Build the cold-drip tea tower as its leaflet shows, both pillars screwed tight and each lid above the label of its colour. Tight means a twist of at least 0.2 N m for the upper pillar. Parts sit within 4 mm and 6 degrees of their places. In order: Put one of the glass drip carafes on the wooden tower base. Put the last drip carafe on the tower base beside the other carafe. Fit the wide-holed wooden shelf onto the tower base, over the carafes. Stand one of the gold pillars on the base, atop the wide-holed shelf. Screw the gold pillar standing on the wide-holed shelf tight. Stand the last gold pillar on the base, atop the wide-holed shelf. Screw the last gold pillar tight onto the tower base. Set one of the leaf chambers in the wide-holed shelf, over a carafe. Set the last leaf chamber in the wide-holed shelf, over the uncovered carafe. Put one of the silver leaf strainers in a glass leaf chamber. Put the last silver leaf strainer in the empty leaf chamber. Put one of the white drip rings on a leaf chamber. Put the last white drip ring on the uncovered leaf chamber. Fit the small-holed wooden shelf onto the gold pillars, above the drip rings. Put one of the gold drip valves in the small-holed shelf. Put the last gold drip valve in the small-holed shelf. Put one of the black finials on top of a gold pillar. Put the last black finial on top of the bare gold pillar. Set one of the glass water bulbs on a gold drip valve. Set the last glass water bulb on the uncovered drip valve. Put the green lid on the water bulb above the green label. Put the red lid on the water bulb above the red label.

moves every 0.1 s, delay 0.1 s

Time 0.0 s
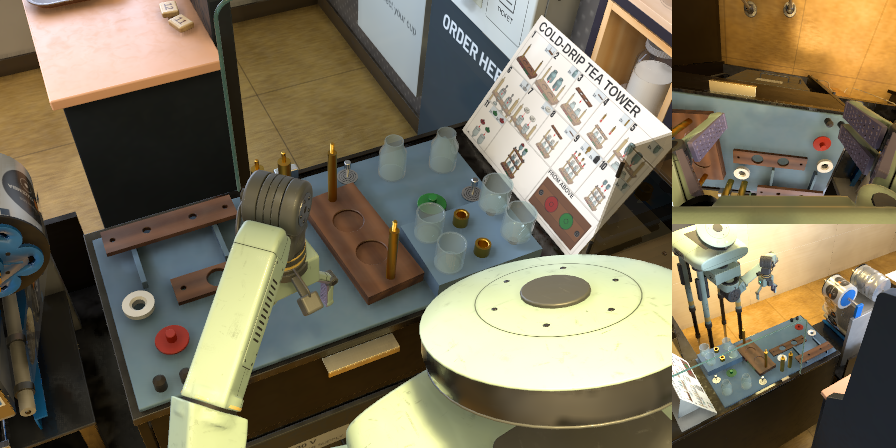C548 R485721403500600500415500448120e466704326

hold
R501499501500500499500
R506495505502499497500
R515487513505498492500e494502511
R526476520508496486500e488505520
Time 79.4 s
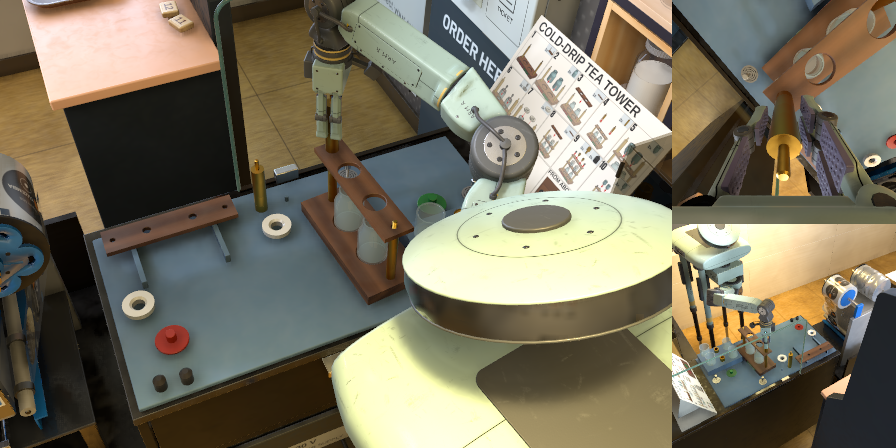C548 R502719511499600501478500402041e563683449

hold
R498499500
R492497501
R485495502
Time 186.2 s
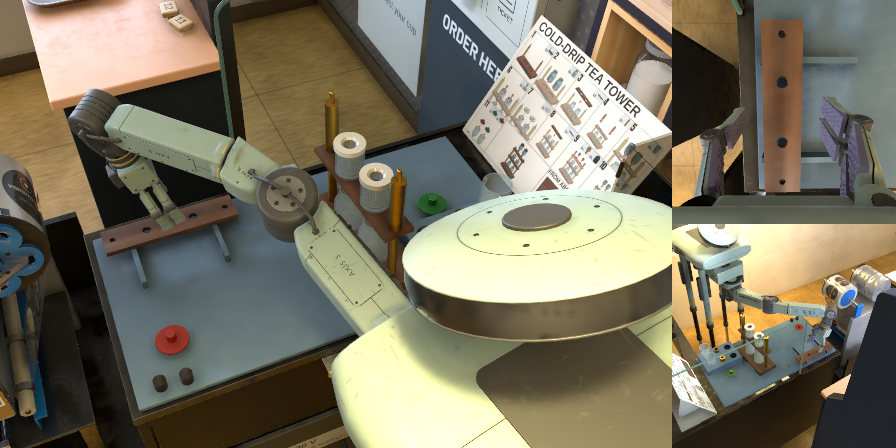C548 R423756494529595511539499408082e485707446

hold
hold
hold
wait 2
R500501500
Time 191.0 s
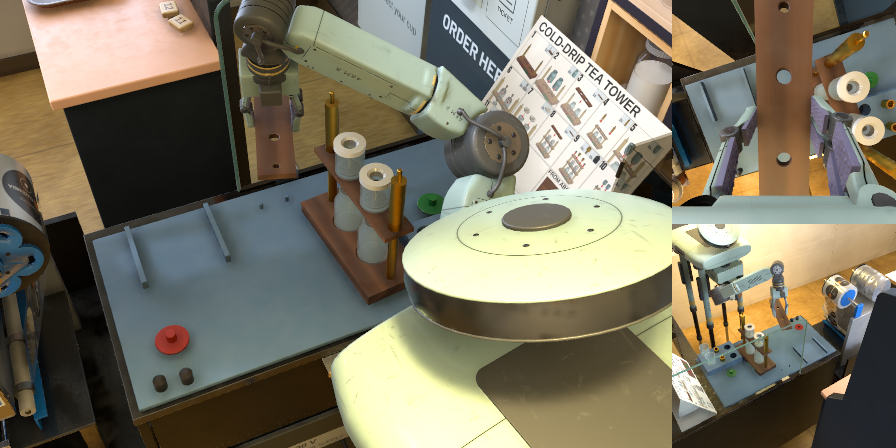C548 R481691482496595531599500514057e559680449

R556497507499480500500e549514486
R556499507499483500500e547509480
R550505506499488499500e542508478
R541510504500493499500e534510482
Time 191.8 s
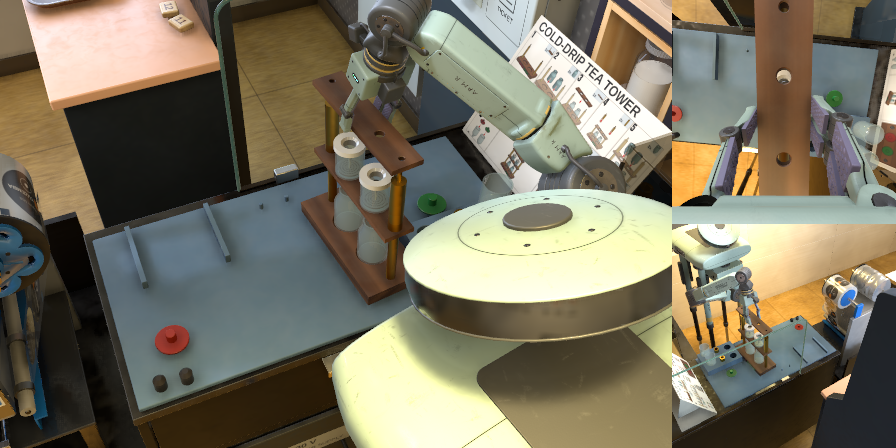C548 R515696485485595527588500548057e591689436

hold
hold
R500501500
R500503501
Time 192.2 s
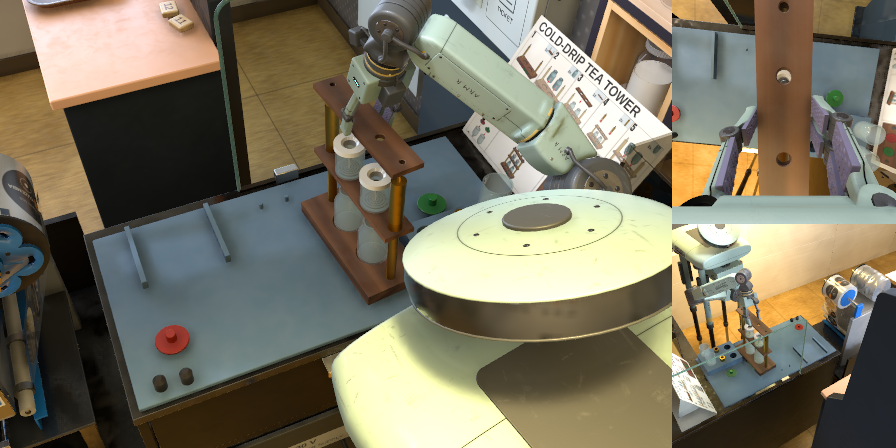C548 R515697485485595527588500548057e592688435

R500504501
R500505500
R500506500
R500506500
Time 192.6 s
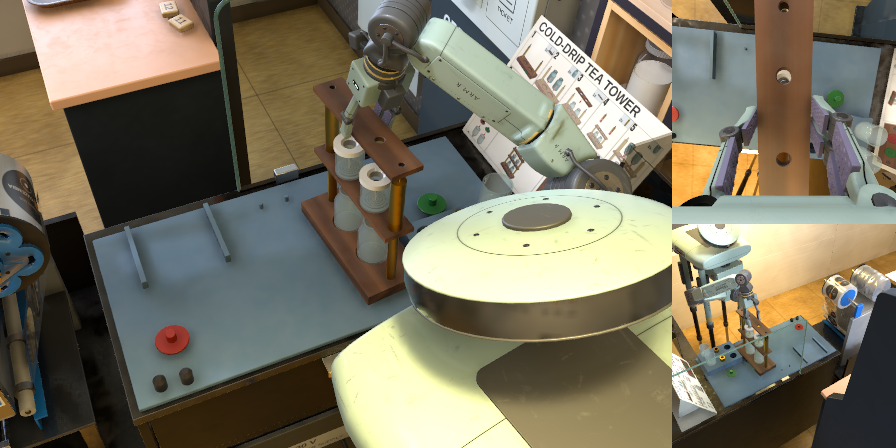C548 R515698485485595527588500548057e592689435

R500506500
R500508500500500500500
R500499500
hold
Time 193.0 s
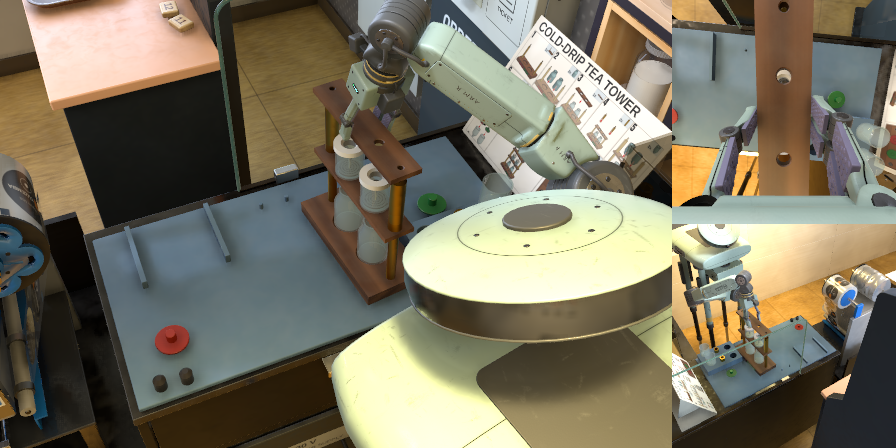C548 R515700486485595528588500547057e593690435

hold
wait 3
R501499499
R501500499
R501501499
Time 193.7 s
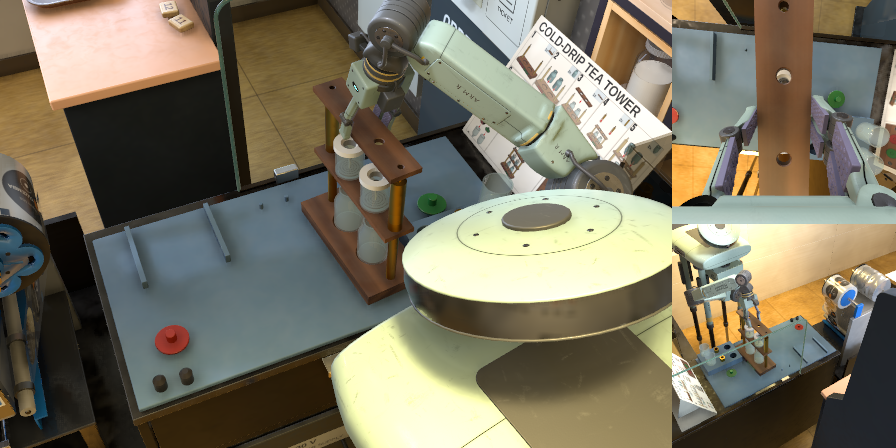C548 R515699486485595528588500547057e592690435

R501503499
hold
hold
R501501500
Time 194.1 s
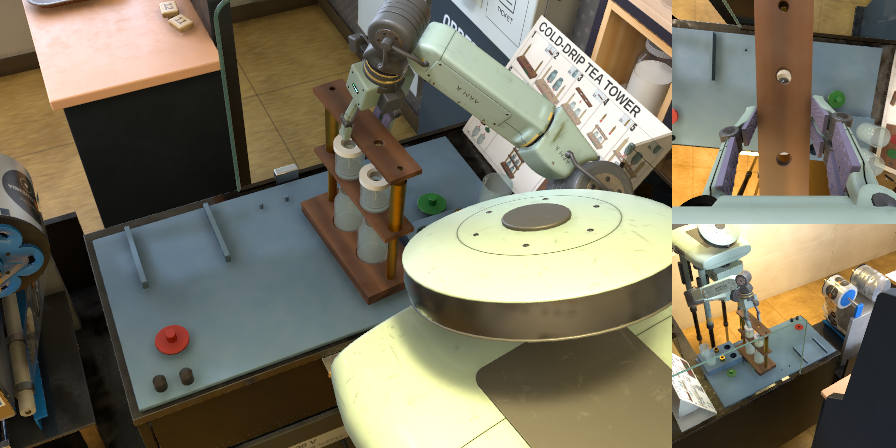C548 R515700486485595528588500547057e593690435

R501502499
hold
R501502499
R501502499
hold
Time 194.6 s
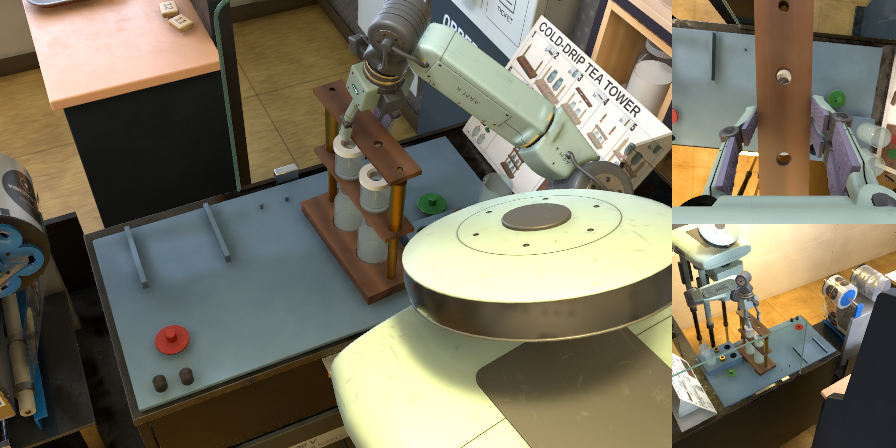C548 R515700486485595528588500547057e593690435

R501502499
hold
R501502499
R501502499
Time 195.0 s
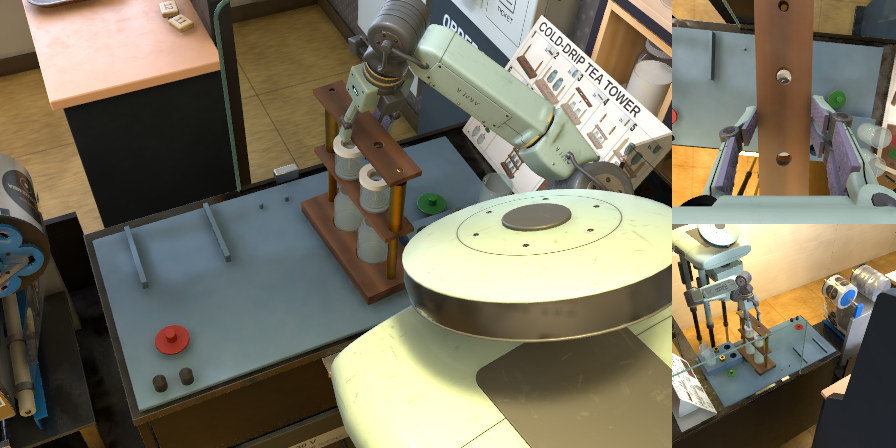C548 R515701486485595528588500547057e593690435

R501502499
R501502499
R501502499
R501502499
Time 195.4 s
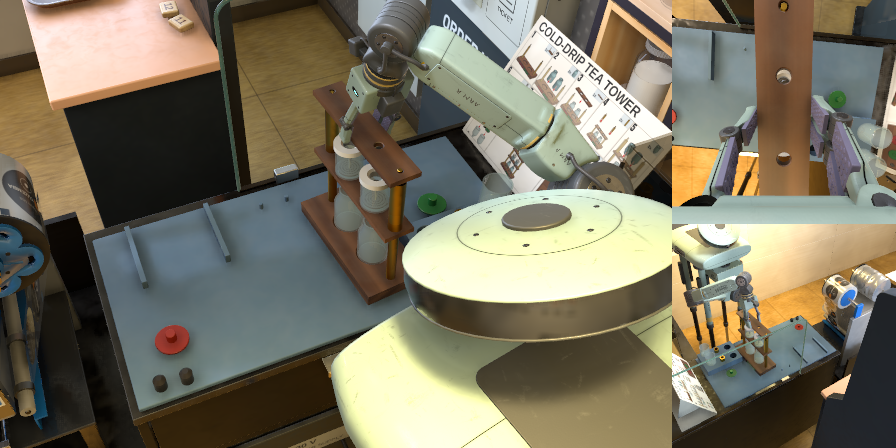C548 R515701486485595528588500547057e593691435

R501502500
hold
R501502499
R501502499
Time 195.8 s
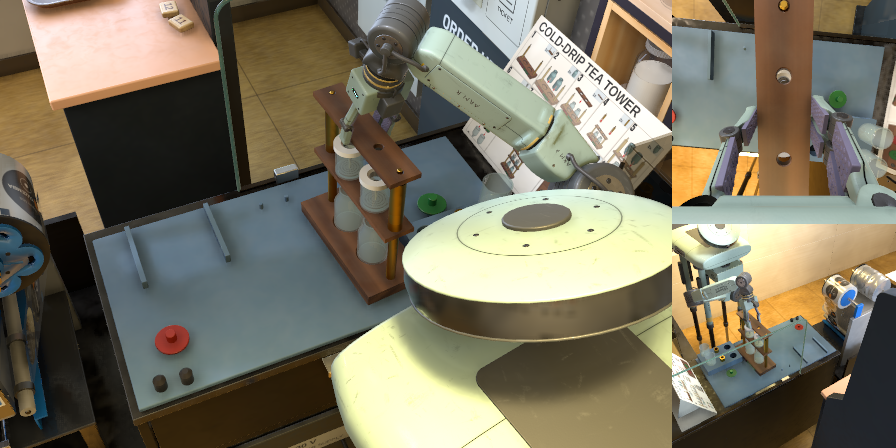C548 R515702486485595527588500547057e593691435

hold
R501502499
hold
R501502499
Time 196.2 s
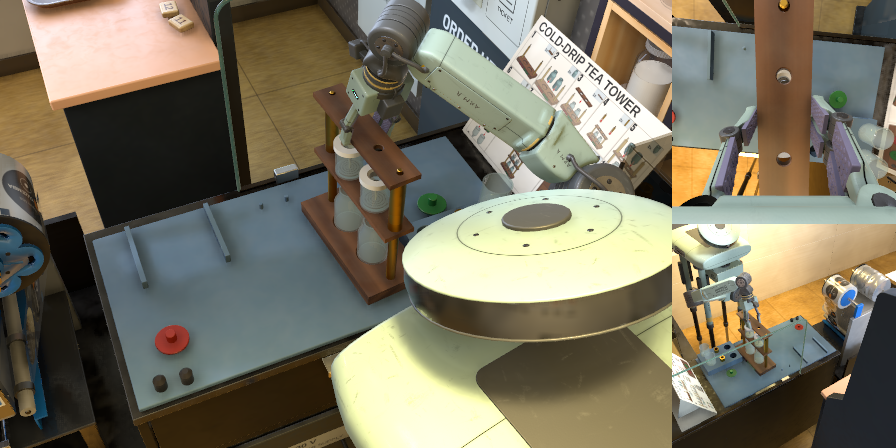C548 R515702486485595528588500547057e594691435

R501502499
hold
R501502499
R501502499
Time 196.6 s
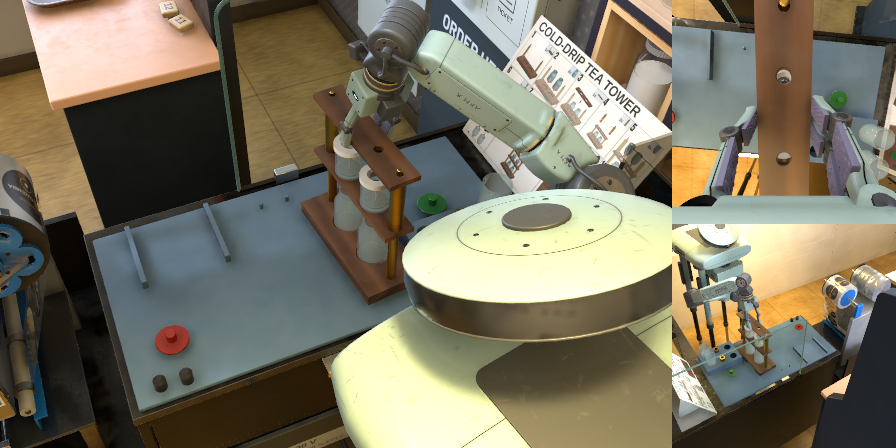C548 R515703486485595528588500547057e594692435

R501502499
R501502499
R501502499
R501502499
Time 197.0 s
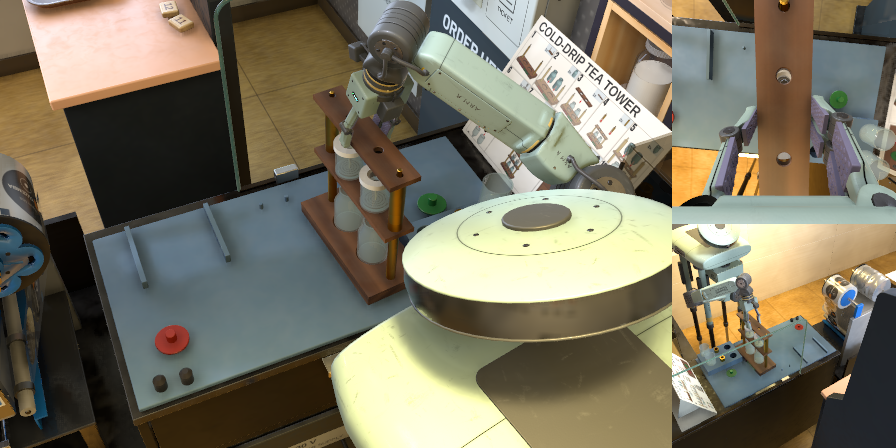C548 R515704486485595528588500547057e594692435

R501502499
R501502499
R501502499
R501502499
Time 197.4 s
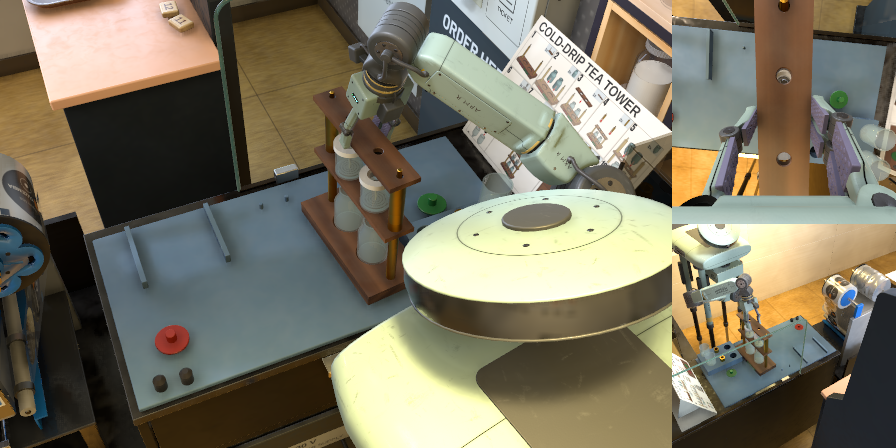C548 R515704486485595528588500547057e594692435

R501502499
R501502499
R501503499
R500503500
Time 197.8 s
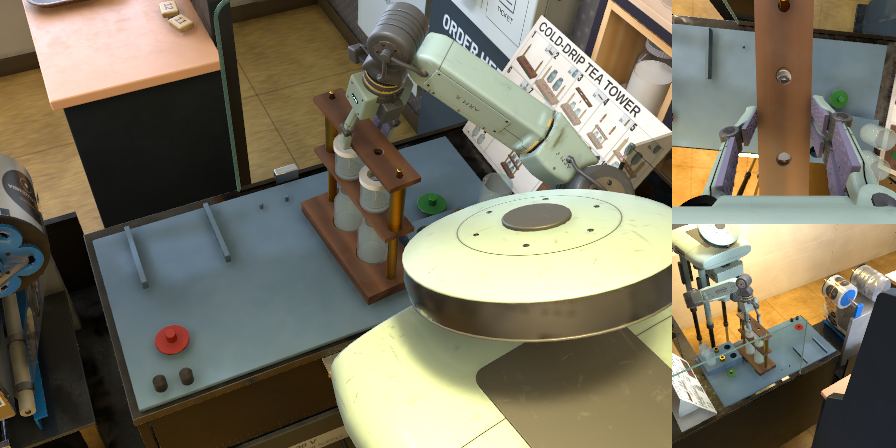C548 R515704486485595527588500547057e594692435

hold
R500503500
R500504500
hold
R500505501
hold
R500506501
hold
R500505501
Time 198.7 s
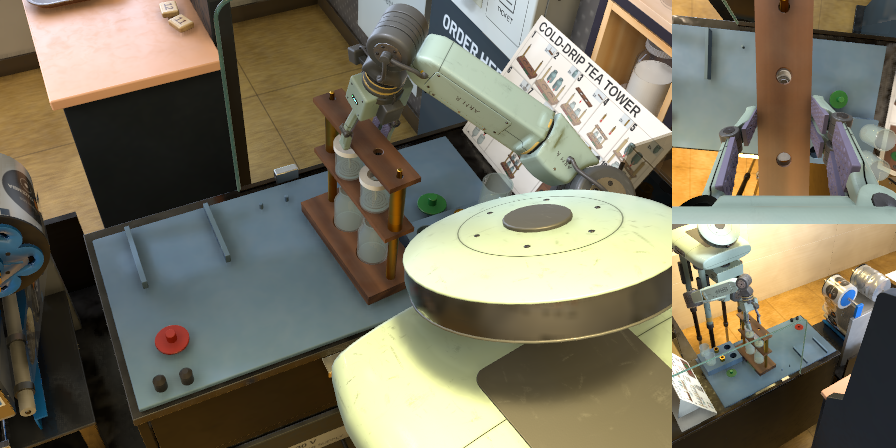C548 R515705486485595528588500547057e594693435

R500504502
hold
R501503501
hold
R500504500
R499504500
R499503501
hold
R499503501
R498504502
hold
R499504503
R500503503
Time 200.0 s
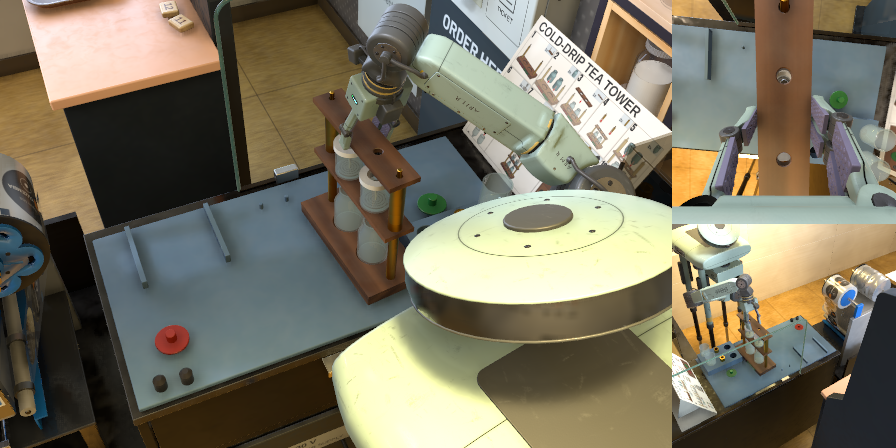C548 R515705486485595528588500547057e594692436

hold
R501504502
R502504501
R503504501
R503503500
R504503499
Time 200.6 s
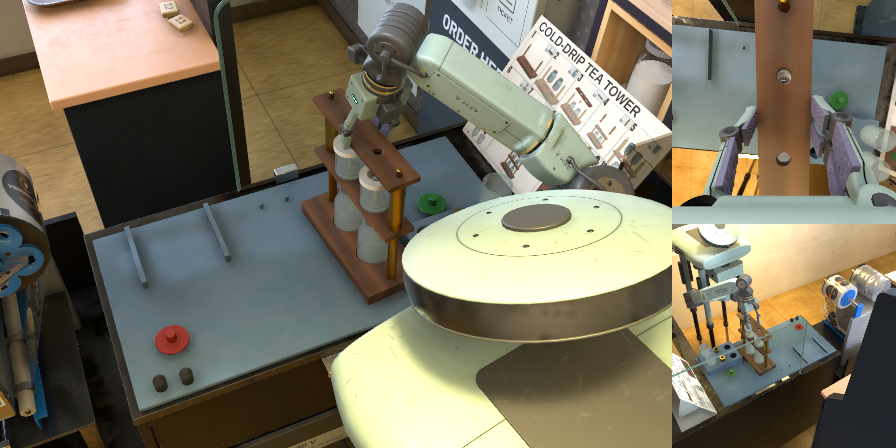C548 R515705486485595528588500547057e594693435

R503504499499499500500
R503503498
R503503497
R502503497
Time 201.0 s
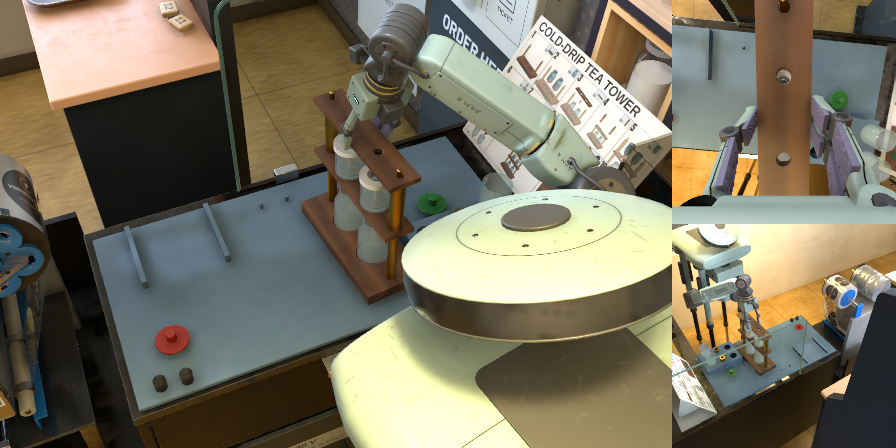C548 R515705486485595528588500547057e595693435

R501503497499500499500
R500503498499501499500
R499503500499502500500
R498503502
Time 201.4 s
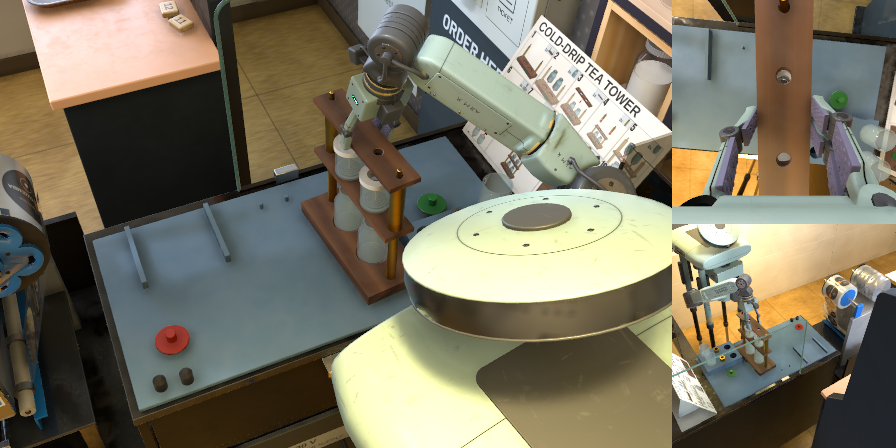C548 R515705486485595528588500547057e595693435

R498503503499500500500
R498503503499497500500
R499503502499495500500
R499503501499495500500
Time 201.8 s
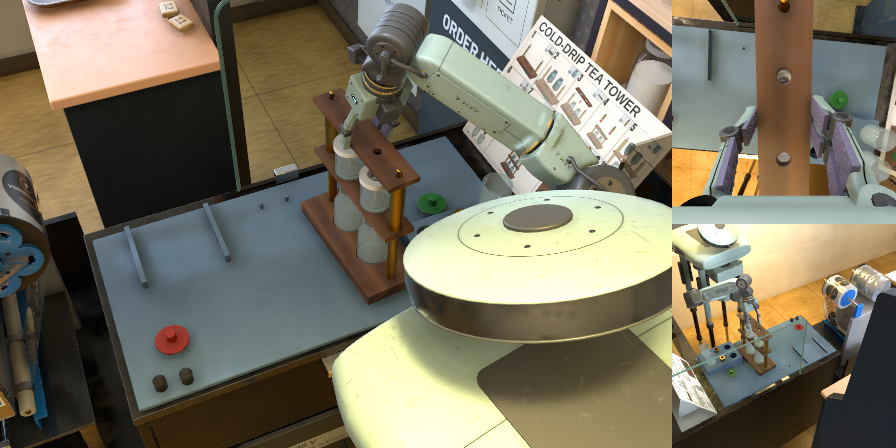C548 R515705486485595528588500547057e594693436

hold
R498504501
R497504501
R496504502
hold
R495504503
R494503504
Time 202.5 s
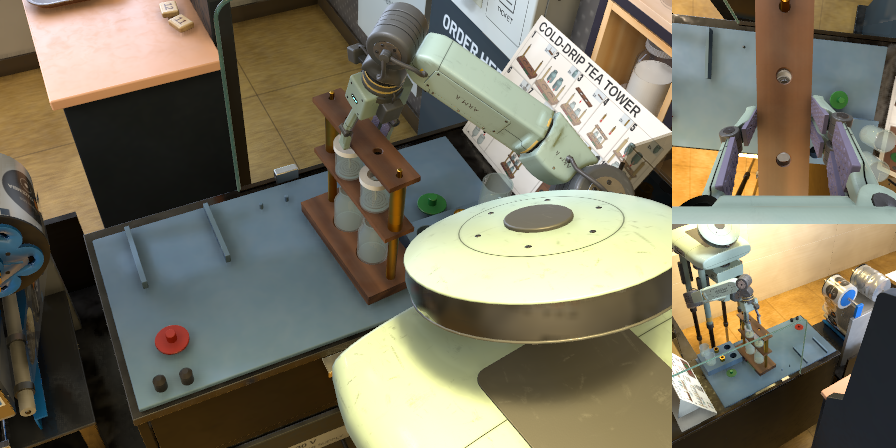C548 R515705486485595527588500548057e594693436

R494504504500497501500
R496504502500499500500
R498505501501501500500
R498505500500502500500
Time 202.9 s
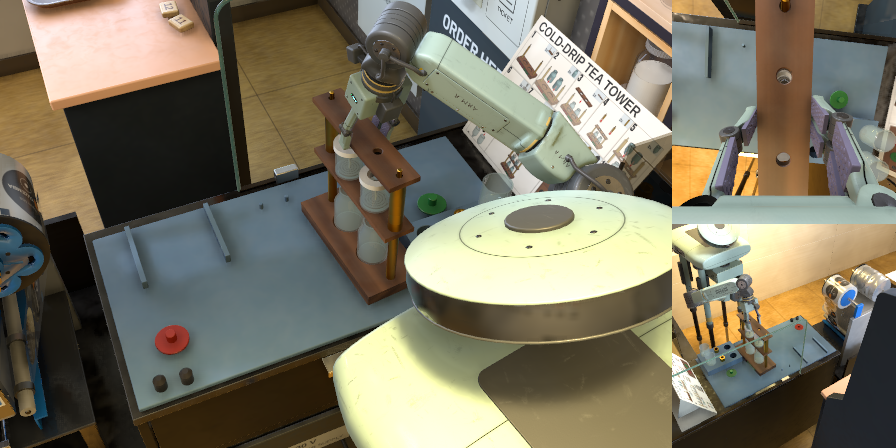C548 R515705486486595527588500548057e593692436

R499505500
R500503500
R501502499500499499500
R501502499500498499500
